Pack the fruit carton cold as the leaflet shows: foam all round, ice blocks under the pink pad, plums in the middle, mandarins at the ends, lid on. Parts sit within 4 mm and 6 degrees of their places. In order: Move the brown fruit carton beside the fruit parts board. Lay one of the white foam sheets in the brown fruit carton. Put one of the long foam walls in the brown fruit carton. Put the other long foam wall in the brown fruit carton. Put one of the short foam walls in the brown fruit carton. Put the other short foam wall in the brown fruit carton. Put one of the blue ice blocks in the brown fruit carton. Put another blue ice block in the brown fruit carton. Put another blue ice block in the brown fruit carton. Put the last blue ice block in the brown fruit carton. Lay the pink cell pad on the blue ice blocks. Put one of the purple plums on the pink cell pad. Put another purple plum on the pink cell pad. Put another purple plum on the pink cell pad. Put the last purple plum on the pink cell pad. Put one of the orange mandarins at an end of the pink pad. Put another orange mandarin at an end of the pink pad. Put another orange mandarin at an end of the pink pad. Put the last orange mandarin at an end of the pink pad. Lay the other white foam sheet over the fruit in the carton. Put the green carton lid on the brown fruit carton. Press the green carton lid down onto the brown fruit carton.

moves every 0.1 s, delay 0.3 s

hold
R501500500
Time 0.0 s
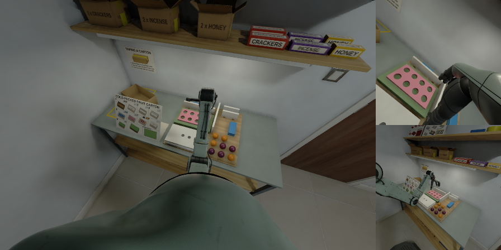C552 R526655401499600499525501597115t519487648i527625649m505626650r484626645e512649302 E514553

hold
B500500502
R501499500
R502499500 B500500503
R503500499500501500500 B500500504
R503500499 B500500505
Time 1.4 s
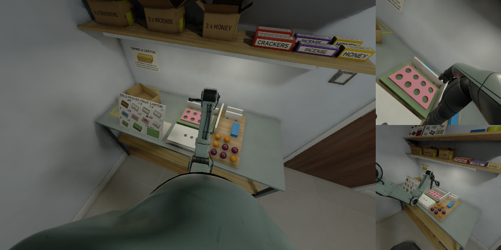C552 R530655400498600499527501596115t519487648i527625649m505626650r484626645e513649301 E514553

R512500498500502500500 B500500510
R513499497500502500500 B500500511
R512499497500502500500 B500500512
R513500497500502500500 B500500513
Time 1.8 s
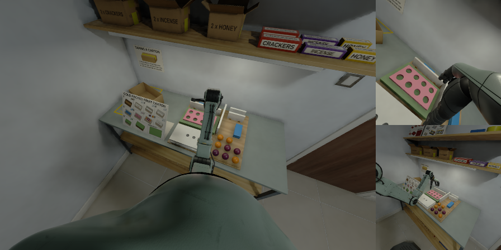C552 R535655400498600499529501596115t519487648i527625649m505626650r484626645e515649301 E514553

R514500496500502499500 B500500513
R514500496500503499500 B500500514
R516500496500503500500 B500500515
R517500496500503500500 B500500515
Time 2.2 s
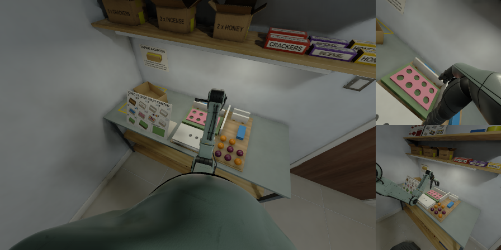C552 R540655398498600499532501595115t519487648i527625649m505626650r484626645e517649301 E514553

R517500495500503500500 B500500515
R518500494500503500500 B500500516
R519500494500503500500 B500500517
R519500494500503500500 B500500518
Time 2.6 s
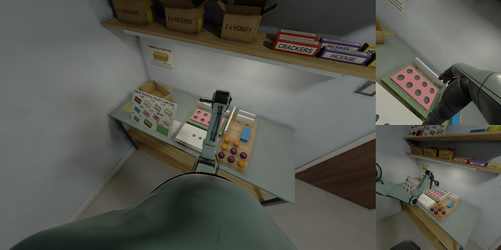C552 R547655396499600499536501593115t519487648i527625649m505626650r484626645e519649300 E514553

R519500494500503500500 B500500518
R519500493500503500500 B500500518
R521500492500504500500 B500500519
R521500492500504499500 B500500520
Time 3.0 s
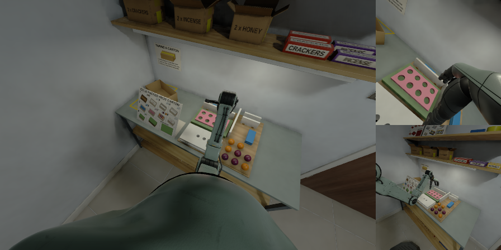C552 R556655394498600500541501591115t519487648i527625649m505626650r484626645e523649299 E514553

R521499491500504499500 B500500520
R522499491500504500500 B500500520
R523500490500504500500 B500500520
R523500490500504500500 B500500521
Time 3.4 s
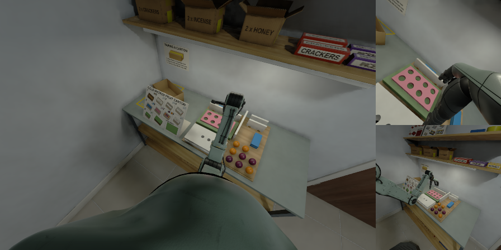C552 R565655390498600500546501589115t519487648i527625649m505626650r484626645e526649297 E514553

R523500489500504500500 B500500522
R523500488500504500500 B500500522
R523500488499504499500 B500500522
R524500487499505499500 B500500522
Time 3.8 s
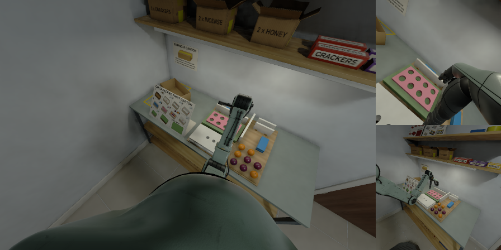C552 R574655386498600500551501586115t519487648i527625649m505626650r484626645e530648296 E514553

R524500487500505500500 B500500523
R524500486500504500500 B500500523
R524500485500504500500 B500500524
R524500485500505500500 B500500524
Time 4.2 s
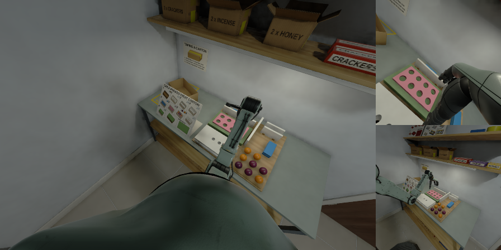C552 R585655381499600500557501582115t519487648i527625649m505626650r484626645e534648294 E514553

R524500484500505500500 B500500524
R524500483500505500500 B500500524
R524500483500505499500 B500500524
R524500482500505499500 B500500524
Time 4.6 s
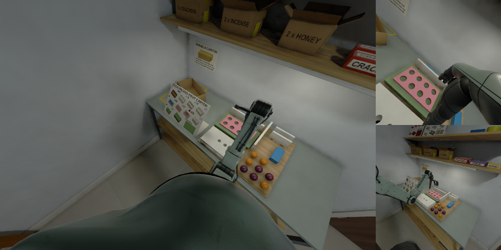C552 R596655374498600500562501578115t519487648i527625649m505626650r484626645e538648291 E514553

R524500481499505500500 B500500525
R523500481499505500500 B500500525
R523500481500505500500 B500500525
R523500480500505500500 B500500525
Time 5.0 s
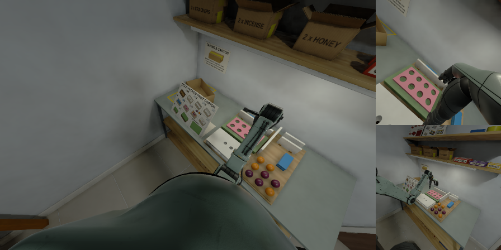C552 R606655366498600501568501573115t519487648i527625649m505626650r484626645e542648288 E514553

R523499480500505500500 B500500525
R523500479500505499500 B500500525
R522500478500505499500 B500500525
R521500478500505500500 B500500525
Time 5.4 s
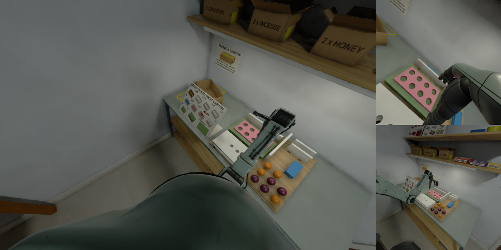C552 R617655357498600500573501568115t519487648i527625649m505626650r484626645e546647285 E514553

R522500478500505500500 B500500525
R521500477499505500500 B500500525
R520500477499505500500 B500500525
R520499477500505499500 B500500525
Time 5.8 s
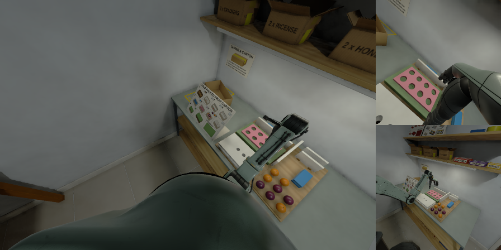C552 R627655348498600501578501562115t519487648i527625649m505626650r484626645e550647281 E514553

R520499476500505499500 B500500525
R519500476500505500500 B500500524
R519500476500505500500 B500500524
R518500475500505500500 B500500524
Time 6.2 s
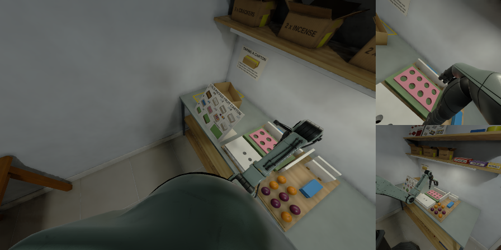C552 R636655337498600500583501556115t519487648i527625649m505626650r484626645e553646278 E514553

R517500475500505500500 B500500524
R516500475499505500500 B500500524
R515500475499505499500 B500500524
R515500475500504499500 B500500524
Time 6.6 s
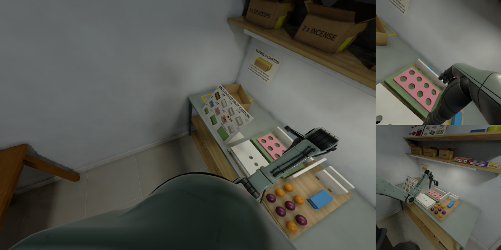C552 R644655327498600501587501550115t519487648i527625649m505626650r484626645e557646274 E514553

R515500475500504500500 B500500523
R515499475500505500500 B500500523
R514500475500505500500 B500500523
R513500475499505500500 B500500522
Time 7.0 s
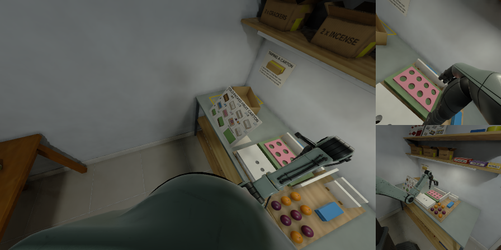C552 R651655315499600501590501543115t519487648i527625649m505626650r484626645e560645269 E514553

R512500475499505500500 B500500522
R512499475500504500500 B500500522
R511499475500504499500 B500500521
R511500475500504499500 B500500520
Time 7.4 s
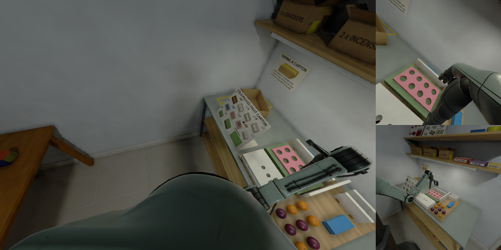C552 R657655304498600501593501536115t519487648i527625649m505626650r484626645e562645265 E514553

R510500475500504500500 B500500520
R509499476500504500500 B500500520
R508500477500504500500 B500500520
R508501477500505500500 B500500519
